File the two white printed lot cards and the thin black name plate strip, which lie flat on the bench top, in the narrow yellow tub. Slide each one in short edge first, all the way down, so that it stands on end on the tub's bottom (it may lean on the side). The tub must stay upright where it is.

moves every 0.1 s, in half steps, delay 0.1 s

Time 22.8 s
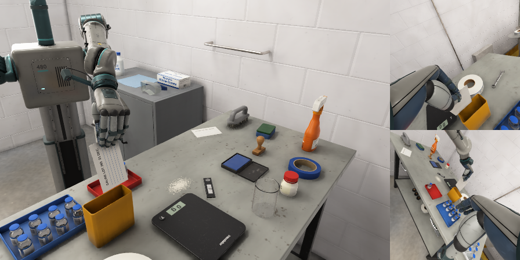C527 R347568423500600500596500473093t515490622i521603619m504605623r487605619l472601598e255552470 L446584396489594469441519579000t515458621i518447620m503448622r488451618l472449606e410533514

L500498470
Lt500475487i499515494
hold
Li497513495
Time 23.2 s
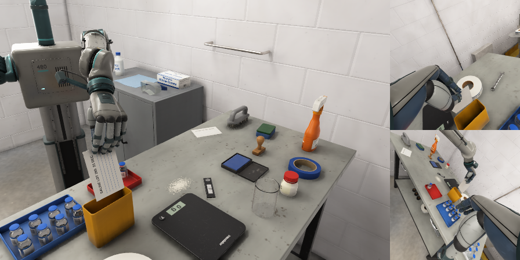C527 R347568423500600500596500473093t515490622i521603619m504605623r487605619l472601598e255552470 L446584390487595470440517579000t516460622i525449620m503449622r487450619l472449606e412545507

L501500499t500472485i494507497r501504498
L499502501
L494506505501498501500t502473486i497510496
L488510511i499514494
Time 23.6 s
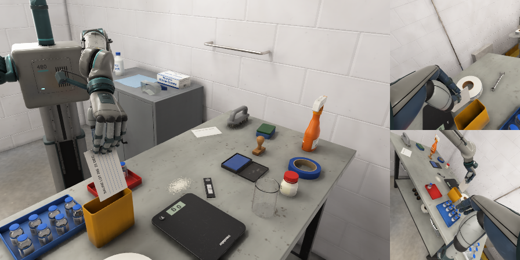C527 R347568423500600500596500473093t515490622i521603619m504605623r487605619l472601598e255552470 L445584391487595470440517578000t514459622i520447620m503449622r488451618l472449606e412545508

L485518516501496501500
L488530514503494503500
L496546504503494503500
L502560496503494503500
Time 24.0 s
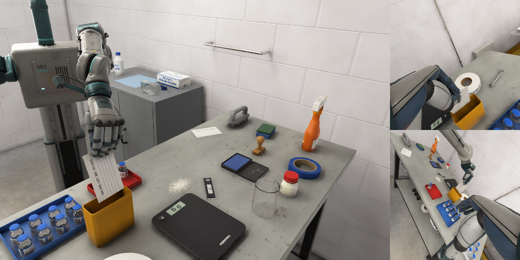C527 R346567423500600500596500473093t515490622i521603619m504605623r487605619l472601598e255552470 L443590393487595471437515576000t514459622i519447620m503449622r488451618l472449606e409540509

L507568493503492503500
L509570492504492502500
L509568492504492502500
L507558493503494503500
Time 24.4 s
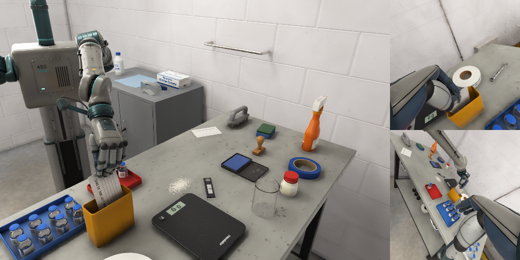C527 R347568423500600500596500473093t515490622i521603619m504605623r487605619l472601598e255552470 L444604392486595473433512573000t514459622i519447620m503449622r488451618l472449606e409547506

L503546494501496501500
L500536497
L499528499i500516493r500502499
L499520501
